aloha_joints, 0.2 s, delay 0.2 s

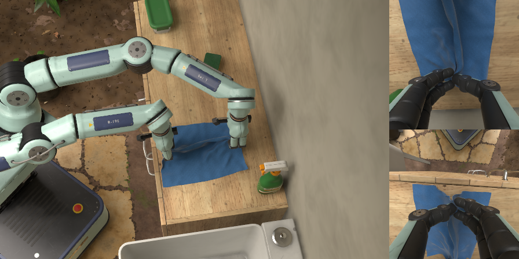R joints -59 96 -35 20 -127 -92 122, 510 418 887, 5 9 -99, -71 70 3, 0, tips 0 -6 173, 15 9 176, -15 9 176. L joints 51 67 67 50 -109 104 -83, 676 593 884, 1 -1 -100, -71 70 -2, 0, tips 0 7 173, 15 -9 176, -15 -9 176. Torso joints 528. Camera 1002 -119 2509, -25 36 -90, 81 59 1
[0.888, 1.170, 1.161, 0.871, -1.906, 1.808, -1.442, 0.00, 0.000, 0.007, 0.173, 0.015, -0.009, 0.176, -0.015, -0.009, 0.176, -1.031, 1.682, -0.612, 0.353, -2.216, -1.597, 2.127, 0.00, 0.000, -0.006, 0.173, 0.015, 0.009, 0.176, -0.015, 0.009, 0.176, 0.528]

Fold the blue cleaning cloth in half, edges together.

[1.071, 1.107, 1.290, 0.962, -1.773, 1.756, -1.503, 0.00, 0.000, -0.013, 0.162, 0.015, 0.008, 0.168, -0.015, 0.008, 0.168, -1.154, 1.510, -0.599, 0.701, -2.185, -1.317, 1.924, 0.00, 0.000, 0.014, 0.162, 0.015, -0.010, 0.167, -0.015, -0.009, 0.168, 0.528]
